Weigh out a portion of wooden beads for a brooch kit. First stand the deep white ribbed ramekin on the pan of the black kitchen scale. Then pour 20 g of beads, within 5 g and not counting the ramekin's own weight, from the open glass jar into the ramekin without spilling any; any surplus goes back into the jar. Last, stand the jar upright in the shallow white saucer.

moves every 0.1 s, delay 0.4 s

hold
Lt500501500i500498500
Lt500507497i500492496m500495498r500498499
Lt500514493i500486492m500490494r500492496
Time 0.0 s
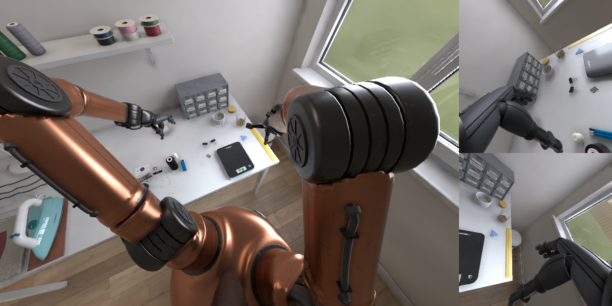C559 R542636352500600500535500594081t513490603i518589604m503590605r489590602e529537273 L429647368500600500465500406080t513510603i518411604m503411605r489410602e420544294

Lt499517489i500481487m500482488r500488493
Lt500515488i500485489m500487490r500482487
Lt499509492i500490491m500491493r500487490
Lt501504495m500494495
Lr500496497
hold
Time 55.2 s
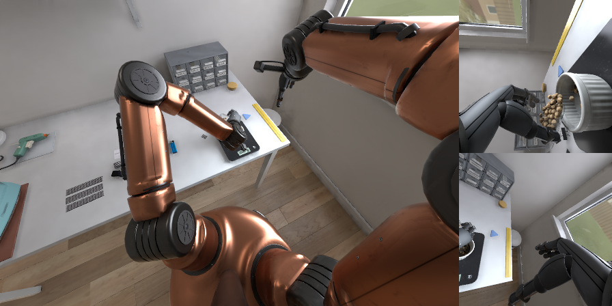C559 R542586353500600500535500594081t513490603i518589604m503590605r489590602e550526254 L501642375459575552450530419059t516501606i518429606m504429606r489432602e449563327

hold
hold
hold
hold
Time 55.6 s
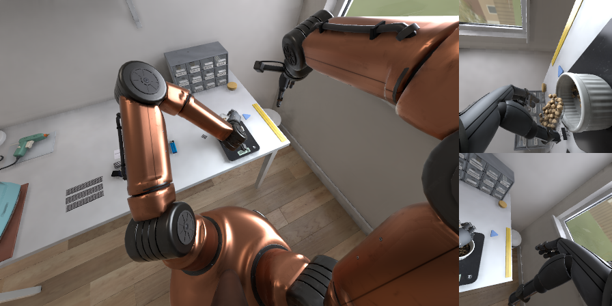C559 R542586353500600500535500594081t513490603i518589604m503590605r489590602e550526254 L501642375459575552450530419059t516501606i518429606m504429606r489432602e449563327

L501499499501500502500
L502499499502500504500
L502499499502500505500
hold
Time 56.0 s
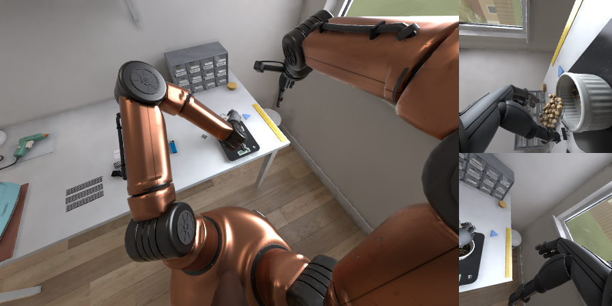C559 R542586353500600500535500594081t513490603i518589604m503590605r489590602e550526254 L501642375459575552450530419059t516501606i518429606m504429606r489432602e449563327

L499499500499500498500
L498500500498500494500
L498499500498500496500
hold
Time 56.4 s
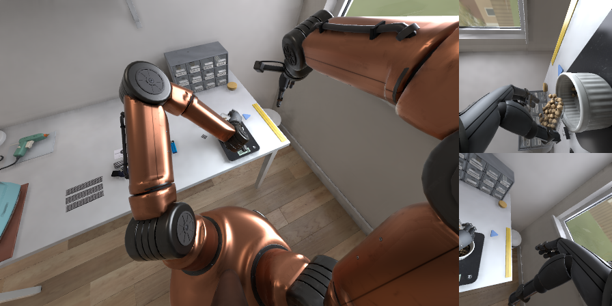C559 R542586352500600500535500594081t513490603i518589604m503590605r489590602e550526254 L501642375455571554449529419059t516501606i518429606m504429606r489432602e451563327

L500499500500500500500
hold
hold
hold
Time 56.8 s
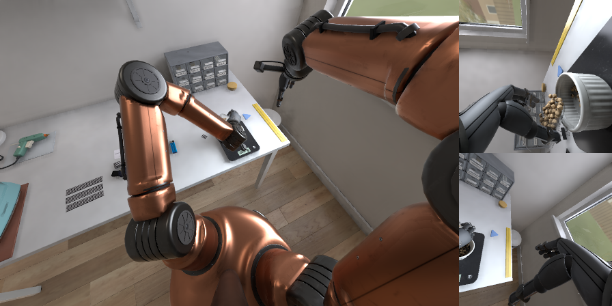C559 R543586353500600500535500594081t513490603i518589604m503590605r489590602e550526254 L501642375459575552450529418059t516501606i518429606m504429606r489432602e449563327

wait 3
L502498499502500503500
L503498498504500507500
L504498498504500508500
L503499498503500506500
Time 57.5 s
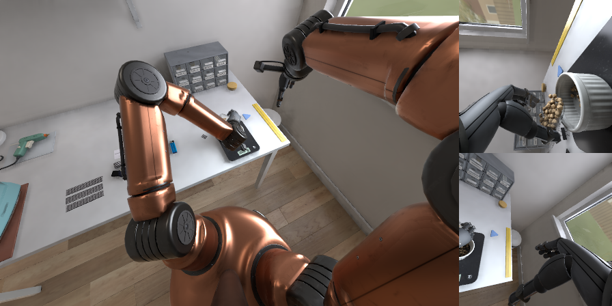C559 R542586353500600500535500594081t513490603i518589604m503590605r489590602e550526254 L501643375459575552450529418059t516501606i518429606m504429606r489432602e449563327

L500499499499500499500
L496499501496500492500e485498496
L496499501497500493500t497468499r500505499
L499499500498500497500
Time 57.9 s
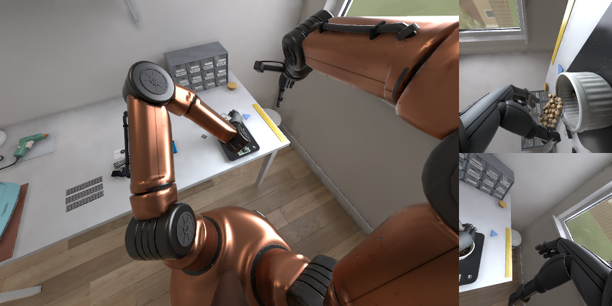C559 R542586353500600500535500594081t513490603i518589604m503590605r489590602e550526254 L502642375453568556447529420059t516501606i518429606m504429606r489432602e453564328

hold
hold
hold
hold
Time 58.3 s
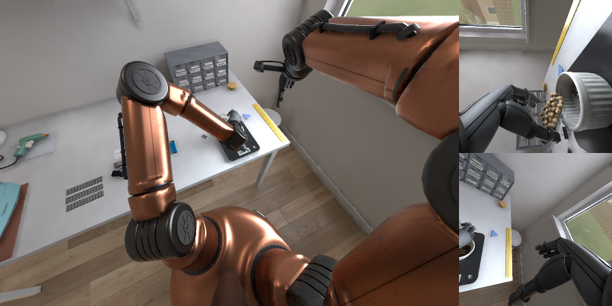C559 R543586353500600500535500594081t513490603i518589604m503590605r489590602e550526254 L501642375458574553450529419059t516501606i518429606m504429606r489432602e450563327

hold
L500499499
hold
hold
